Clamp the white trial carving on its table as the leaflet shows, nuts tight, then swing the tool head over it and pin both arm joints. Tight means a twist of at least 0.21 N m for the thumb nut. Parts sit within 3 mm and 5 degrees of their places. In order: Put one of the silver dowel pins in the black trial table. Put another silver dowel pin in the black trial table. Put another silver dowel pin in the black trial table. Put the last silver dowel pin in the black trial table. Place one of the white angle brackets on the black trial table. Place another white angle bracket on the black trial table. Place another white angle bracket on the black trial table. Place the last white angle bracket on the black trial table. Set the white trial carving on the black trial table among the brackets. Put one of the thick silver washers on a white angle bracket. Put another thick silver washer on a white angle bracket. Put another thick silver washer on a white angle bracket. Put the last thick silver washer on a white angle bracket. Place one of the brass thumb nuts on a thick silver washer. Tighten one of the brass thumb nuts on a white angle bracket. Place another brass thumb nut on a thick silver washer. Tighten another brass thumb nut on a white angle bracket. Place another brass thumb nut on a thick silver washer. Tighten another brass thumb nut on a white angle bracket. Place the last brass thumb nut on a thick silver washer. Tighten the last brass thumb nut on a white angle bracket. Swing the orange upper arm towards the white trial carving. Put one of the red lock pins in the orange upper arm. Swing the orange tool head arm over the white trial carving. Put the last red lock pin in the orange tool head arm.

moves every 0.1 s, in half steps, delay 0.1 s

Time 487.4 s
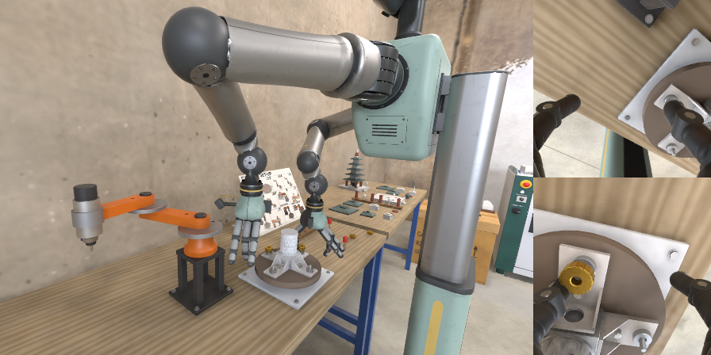C511 R544604460500600500592500462090t500443645i523603629m500550646r477603629e558500525 L491580411500600500515500599074t500547645i523399631m500455646r477399631e476473348

R537500520
R539500503t500504500
R531498485t500504500
R522498469t500505500
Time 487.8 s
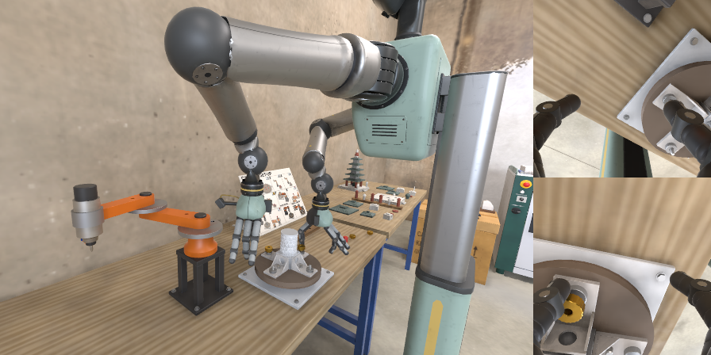C511 R551604462500600500592500461087t500445645i523603629m500550646r477603629e560501528 L492579411500600500515500599074t500547645i523399631m500455646r477399631e476473348

R508498461
R492496452t500504500
R473498453
R463500473t500497500
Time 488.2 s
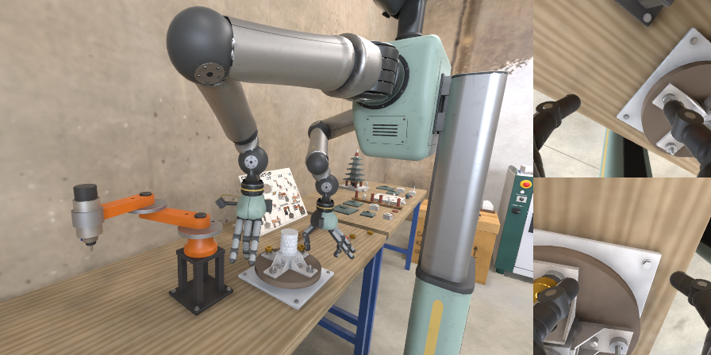C511 R549604454500600500592500460080t500453645i523603629m500550646r477603629e556503521 L492580411500600500515500599074t500547645i523399631m500455646r477399631e476473348

R463500496t500495500
R469500519t500494500
R484500532
R496498544t500496500
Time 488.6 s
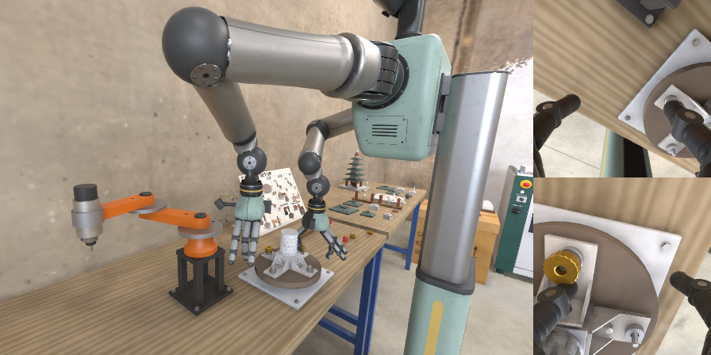C511 R543604456500600500592500461084t500448645i523603629m500550646r477603629e556501521 L491580411500600500515500599074t500547645i523399631m500455646r477399631e476473348

R513498546
R527498538
R535500519
R538500501t500504500
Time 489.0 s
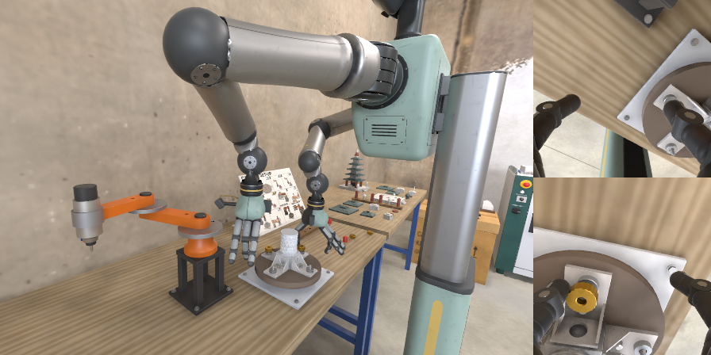C511 R548604463500600500592500461089t500444645i523603629m500550646r477603629e560500528 L491579411500600500515500599074t500547645i523399631m500455646r477399631e476473348

R532498483
R524498470t500505500
R509498459t500505501
R491498450
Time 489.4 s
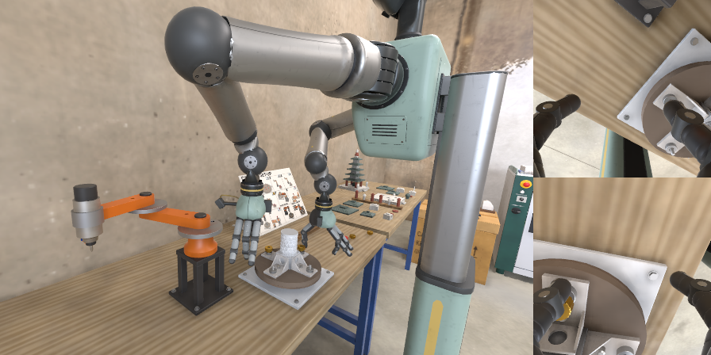C511 R552604459500600501591500459082t500451645i523603629m500550646r477603629e559502525 L492579411500600500515500599074t500547645i523399631m500455646r477399631e476473348

R473498449t500502501
R464500471t500497500
R463500496t500495500
R471500519t500496500e496482507
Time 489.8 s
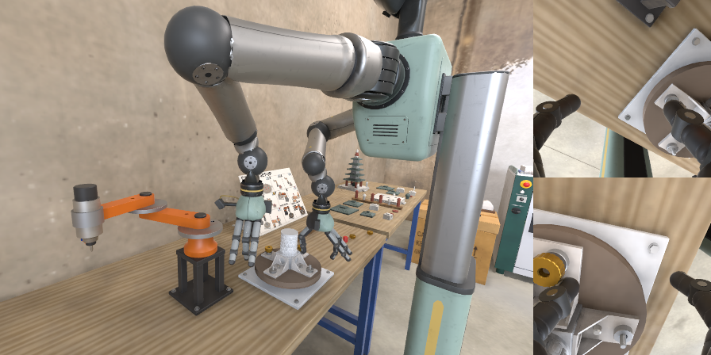C511 R545604453500600500592500460082t500450645i523603629m500550646r477603629e555503519 L491580410500600501515499599074t500547645i523399631m500455646r477399631e476473348

R486500533e505482521
R498500540t500497499
R504500534
R506500517
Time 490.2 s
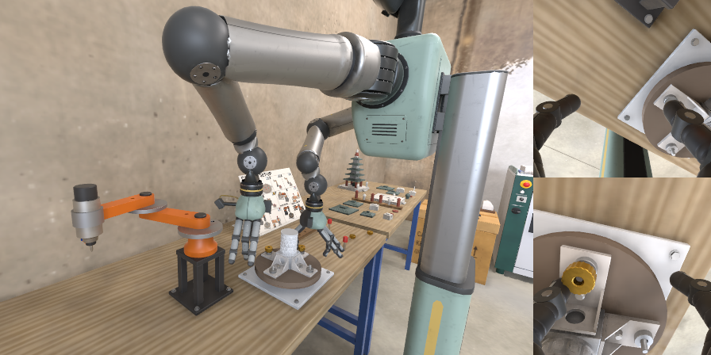C511 R543604460500600500592500461088t500445645i523603629m500550646r477603629e557500524 L491580411500600500515500599074t500547645i523399631m500455646r477399631e476473349

hold
Rt500503500
hold
R506498501
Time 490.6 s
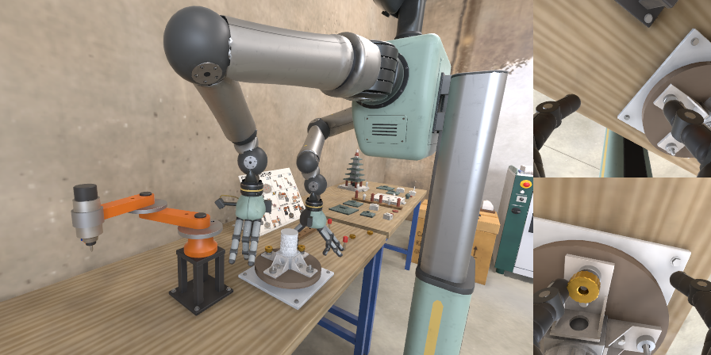C511 R543604460500600500592500461088t500445644i523603629m500550646r477603629e557500524 L491580411500600500515500599074t500547645i523399631m500455646r477399631e476473348

R515498510t500504501
R528498520
R539498517t500506501
R543498505
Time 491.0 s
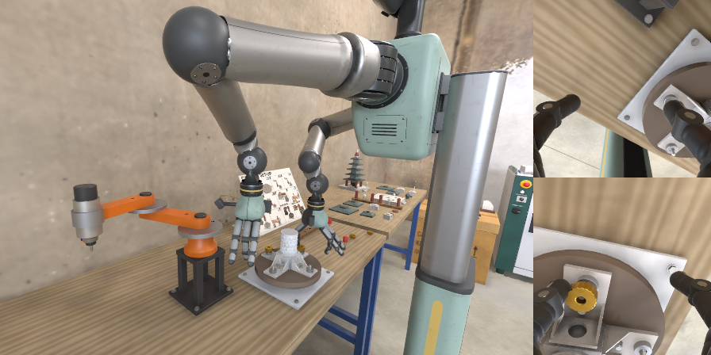C511 R547604463500600500592500461089t500444645i523603629m500550646r477603629e559500528 L491580411500600500515500599074t500547645i523399631m500455646r477399631e476473348

R537498486t500507501
R525498471
R508498461t500504500
R494498458
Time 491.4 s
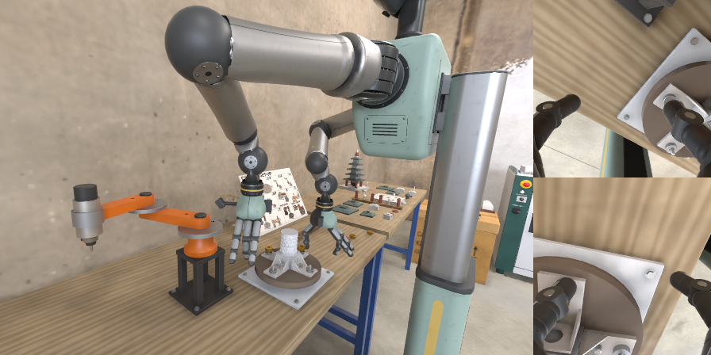C511 R552604459500600500592500460082t500451645i523603629m500550646r477603629e558502525 L492579411500600500515500599074t500547645i523399631m500455646r477399631e476473348

R478498465t500500499
R469500478t500498500
R469500499t500496500
R471500516t500494500
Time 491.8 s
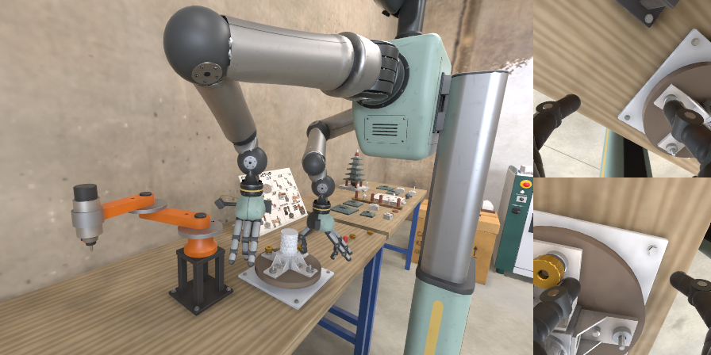C511 R546604453500600500592500461080t500452645i523603629m500550646r477603629e556503520 L491580411500600500515500599074t500547645i523399631m500455646r477399631e476473348

R481498531t500494500
R494498545t500493499
R510502551t500493499
R529502546t500497499
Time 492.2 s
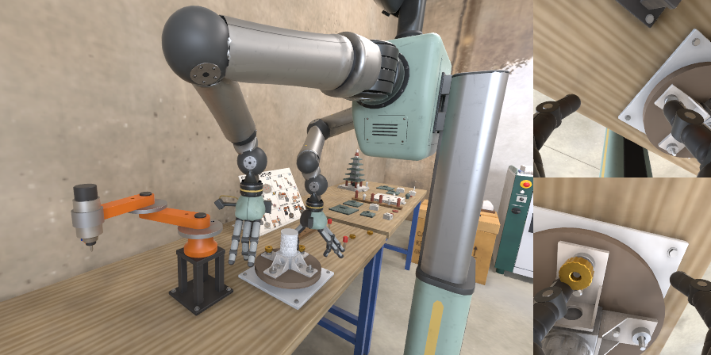C511 R543604460500600500592500462089t500444644i523603629m500550646r477603629e558501525 L491580410500600501515499599074t500547645i523399631m500455646r477399631e476473349

R539500524t500501500
R542498503t500503500
R532498483t500503501
R521498470t500504501
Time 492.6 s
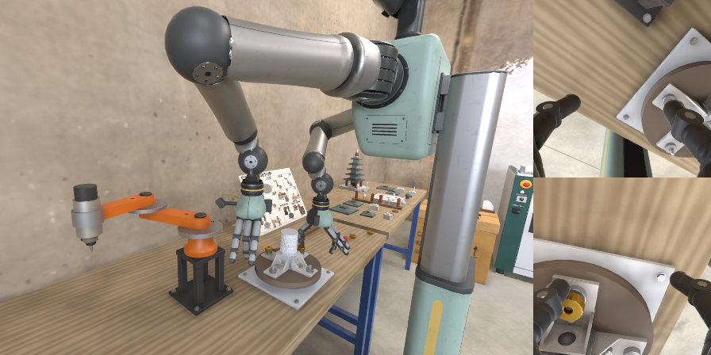C511 R551604462500600500592500461089t500444644i523603629m500550646r477603629e560502528 L492579411500600500515500599074t500547645i523399631m500455646r477399631e476473348

R505498462t500504501
R490498449t500505501
R471498445
R460500464
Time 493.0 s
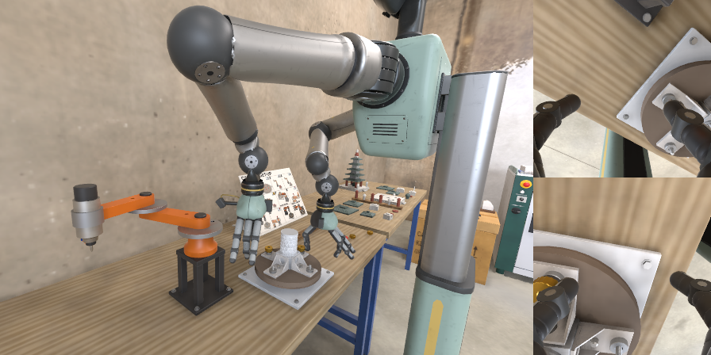C511 R550604454500600500591500459080t500452645i523603629m500550646r477603629e557504521 L492579411500600500515500599074t500547645i523399631m500455646r477399631e476473348

R463502493t500495500
R472502517
R487500536e505486523
R500498546e510482535
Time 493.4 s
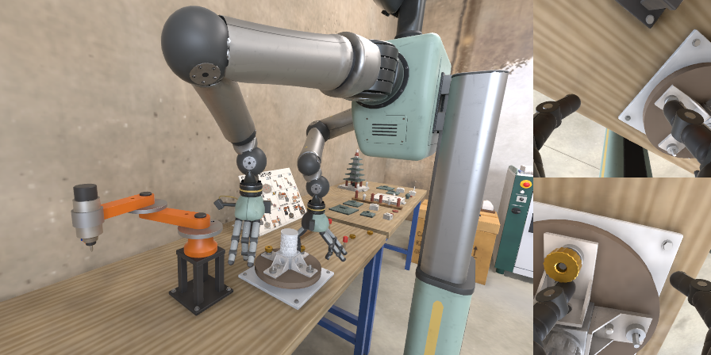C511 R543604456500600500592500461085t500448645i523603629m500550646r477603629e556502521 L491580411500600500515500599074t500547645i523399631m500455646r477399631e476473348

R515498547
R529500543
R525500525t500504500
R514500508
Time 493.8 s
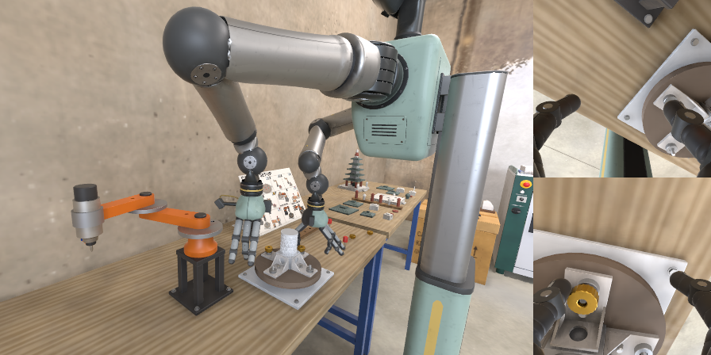C511 R546604464500600500592500461086t500447645i523603629m500550646r477603629e560500528 L491579411500600500515500599074t500547645i523399631m500455646r477399631e476473348

hold
Rt500500499
Rt500499500
Rt500499500
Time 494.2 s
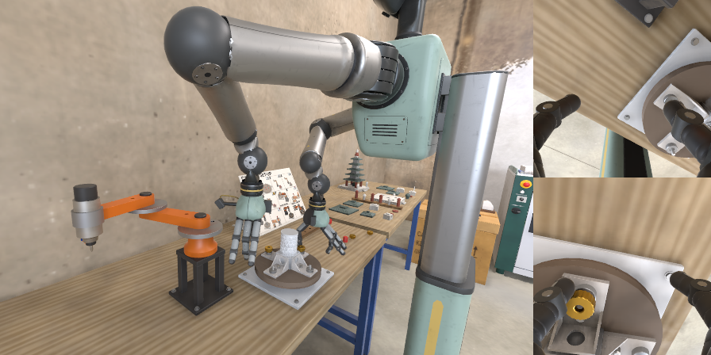C511 R546604464500600500592500461085t500447645i523603629m500550646r477603629e560500528 L491580411500600500515500599074t500547645i523399631m500455646r477399631e476473348

R509498500
R522498501
R532500495
R529500477
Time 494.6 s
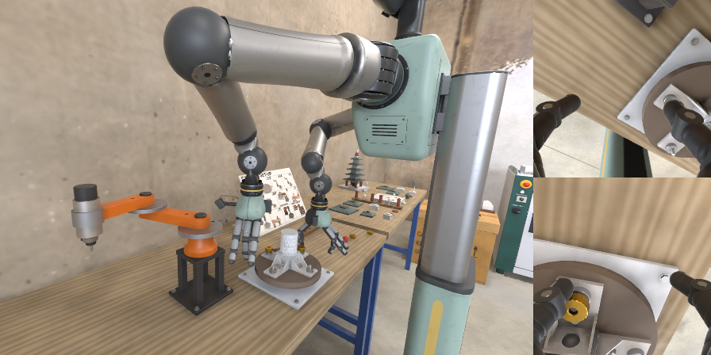C511 R550604464500600500592500461086t500447645i523603629m500550646r477603629e561501529 L491580411500600500515500599074t500547645i523399631m500455646r477399631e476473348

R516498463
R497496455
R480496450
R465498460
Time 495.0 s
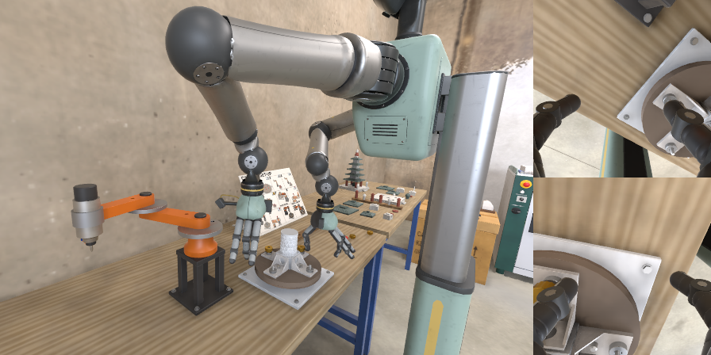C511 R550604454500600500592500460081t500452645i523603629m500550646r477603629e557503522 L492579411500600500515500599074t500547645i523399631m500455646r477399631e476473348

R461500483
R466500508t500494499
R477498526t500498500
R494498540
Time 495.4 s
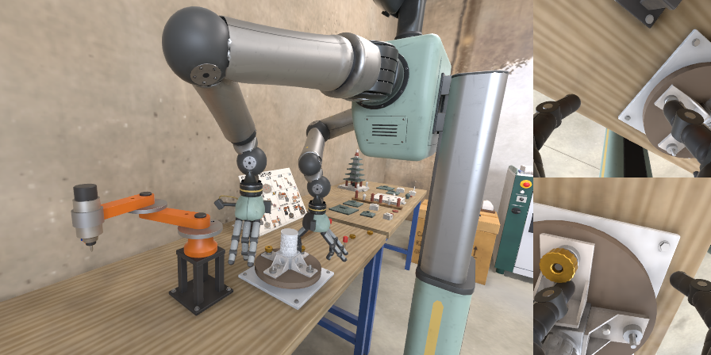C511 R543604455500600500592500461086t500447645i523603629m500550646r477603629e556502521 L491580411500600500515500599074t500547645i523399631m500455646r477399631e476473348

R510498544
R526500544
R537500532t500504500
R541498513t500505500
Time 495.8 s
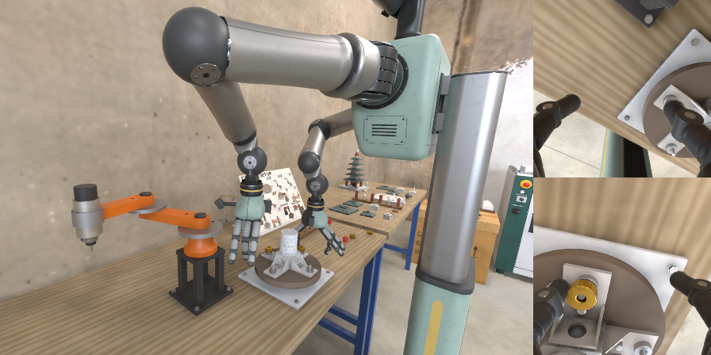C511 R548604464500600500592500461088t500445645i523603629m500550646r477603629e560501528 L491580411500600500515500599074t500547645i523399631m500455646r477399631e476473348

R537498495t500506500
R526500478t500502500
R513500464
R498500458t500499500
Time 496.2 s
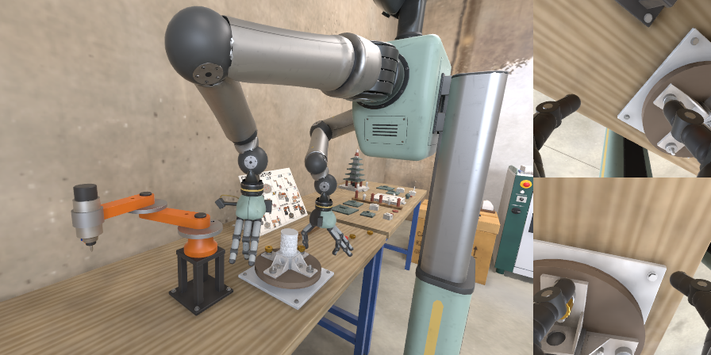C511 R552604460500600501592500461084t500448645i523603629m500550646r477603629e560503526 L491580411500600500515500599074t500547645i523399631m500455646r477399631e476473348

R481498451
R467498457e477498460
R463500480t500495500e481488476
R466500504e494488499
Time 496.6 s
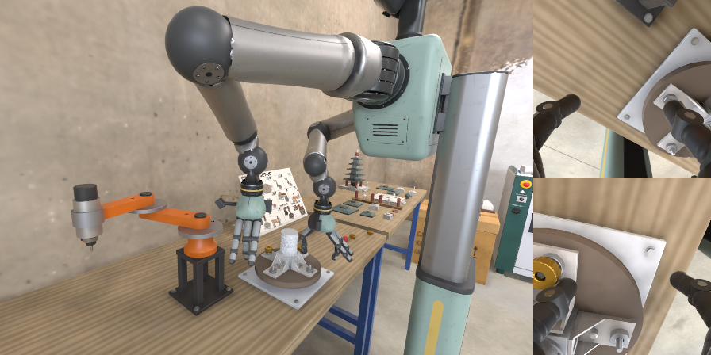C511 R547604452500600500592500460084t500448645i523603629m500550646r477603629e555503519 L491580410500600501515499599074t500547645i523399631m500455646r477399631e476473348

R478498524t500499500
R496498541
R502498547
R497500551
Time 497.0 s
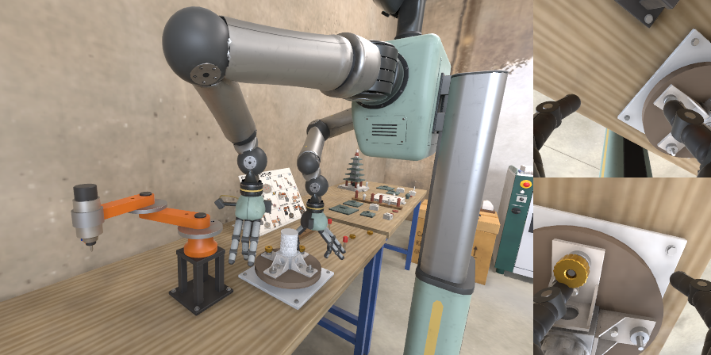C511 R543604460500600500592500462088t500445645i523603629m500550646r477603629e557501524 L491580411500600500515500599074t500547645i523399631m500455646r477399631e476473348

R494500536
R494498515
hold
hold
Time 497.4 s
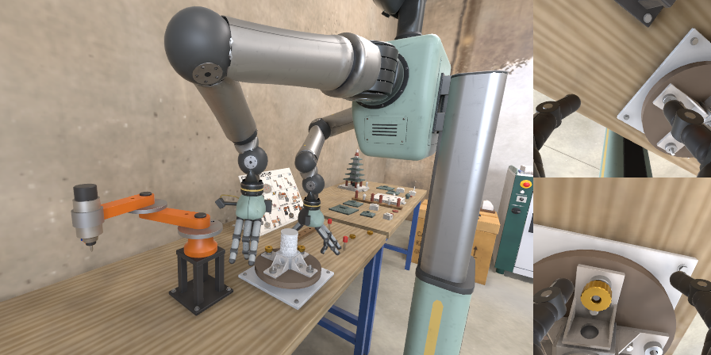C511 R542604464500600500592500461086t500447645i523603629m500550646r477603629e559500527 L491580411500600500515500599074t500547645i523399631m500455646r477399631e476473348

hold
hold
R488500505498494499500t500502500m500498500
R476500507499488497500t500506500m500495500
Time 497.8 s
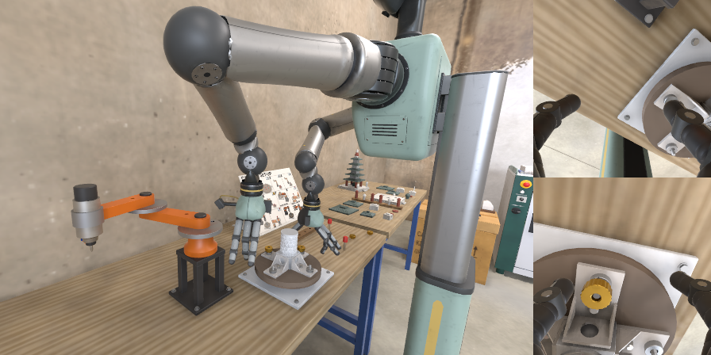C511 R541604464500600500593500462086t500447645i523603629m500550646r477603629e558500527 L491580411500600500515500599074t500547645i523399631m500455646r477399631e476473348

R473498503499484497500t500509498m500491497
R480498498497484496500t500511493m500489492
R490500497497486496500t500509493m500489488
R498502499500484496500t500507493m500490487
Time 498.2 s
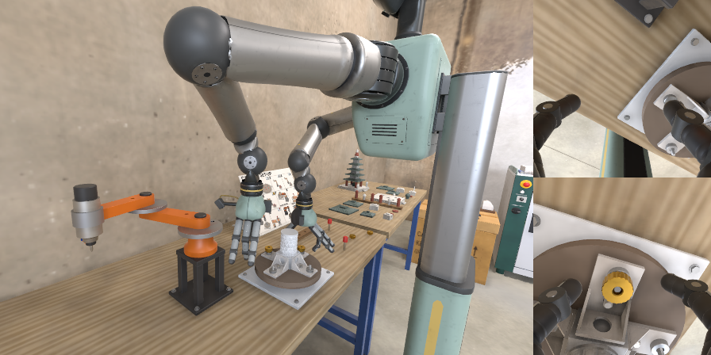C511 R536605464503600499596496473062t500458640i523603629m500538639r477603629e557498525 L491580411500600500515500599074t500547645i523399631m500455646r477399631e476473348

R502506501500484496500t500507491m500490491
R502510501499486497500t500509490m500490495
R503510499497486496500t500509492m500489498
R502508501498484495500t500507496m500489500
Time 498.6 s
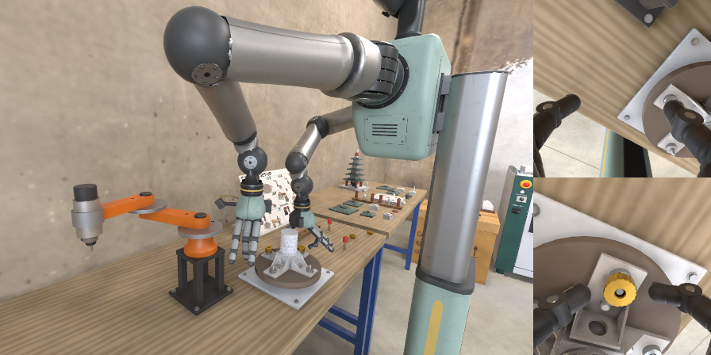C511 R536607464507600499599493485040t500468630i523603629m500526630r477603629e556498523 L491580411500600500515500599074t500547645i523399631m500455646r477399631e476473348

R502508501500484496500t500505499m500489500
R503506499500486496500t500504500m500493500
Rt500504501m500501500
R500500500500498500500t500507501m500502500
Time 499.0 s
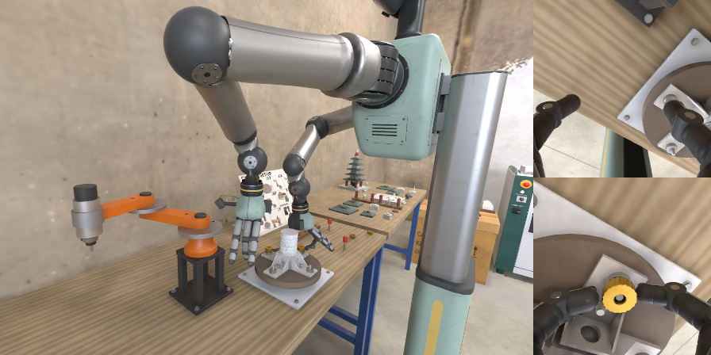C511 R536608463510599499599490494027t500473628i523603629m500518631r477603629e554498521 L491580411500600500515500599074t500547645i523399631m500455646r477399631e476473348

Rt500509501
Rt500508500m500499499
Rt500502498i500498502m500491496r500499501
Rt500506495i500495504m500482491r500496503
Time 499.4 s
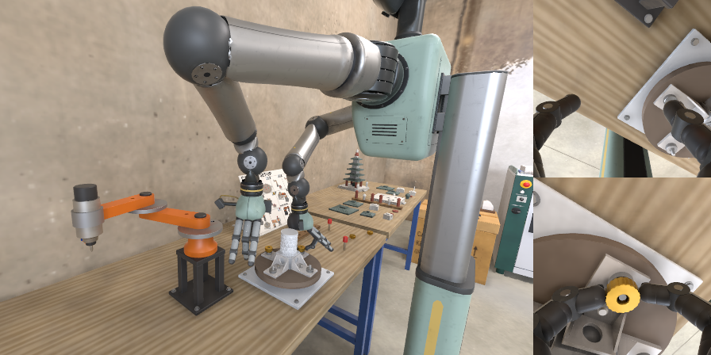C511 R535608464510599499599490494024t500478629i523602630m500520630r477602630e554498521 L491580411500600500515500599074t500547645i523399631m500455646r477399631e476473348

Rt500512492i500494505m500474484r500493506
Rt500510494i500494505m500481489r500493505
Rt500507496i500494505m500487493r500494505
R501496498500506500500t500508496i500494505m500485492r500494505
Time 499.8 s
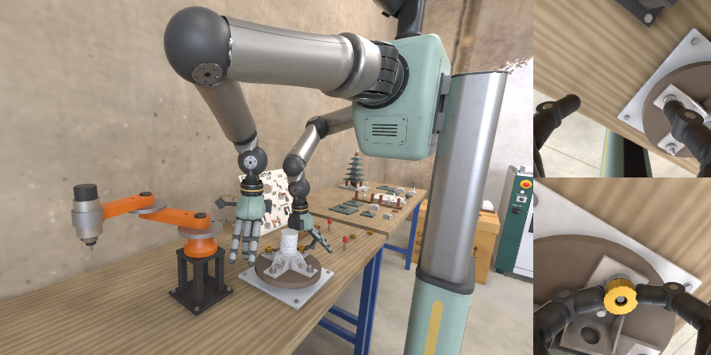C511 R536608464510599499599490494022t500478628i523595636m500517630r477595636e554498521 L491580411500600500515500599074t500547645i523399631m500455646r477399631e476473348

R501496498500514500500t500510495i500493505m500482490r500493504
R501498498500524500500t500512494m500480488r500494504
R501498498500530500500t500513493m500478487r500495503
R501498498500534500500i500497502m500478486r500493504
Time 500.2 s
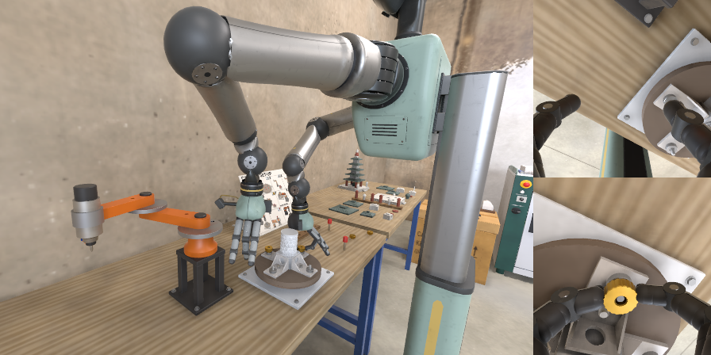C511 R536608464510599498597490476021t500479628i523589640m500517630r477588640e556500522 L491580411500600500515500599074t500547645i523399631m500455646r477399631e476473348

R501498498499534502500i500497502r500494503
R499496497499534502500i500497502
R500496500500534500500t500515493m500476486r500496502
R500496500500534500500r500496502
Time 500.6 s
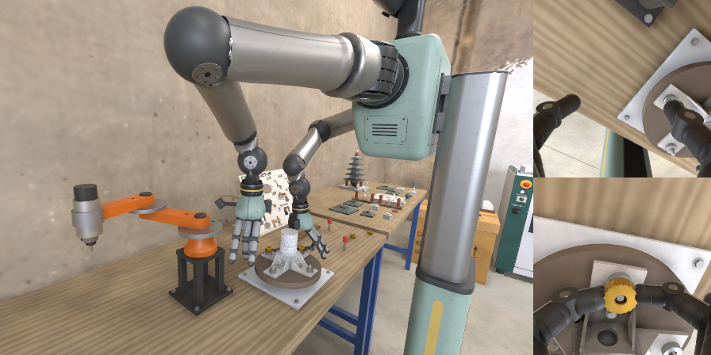C511 R536608463509599495589490456020t500479628i523586642m500516630r477582643e558502525 L491580411500600500515500599074t500547645i523399631m500455646r477399631e476473348

R500496500500532500500
R502498501500524500500
R503498499500516500500
R503498499500512500500
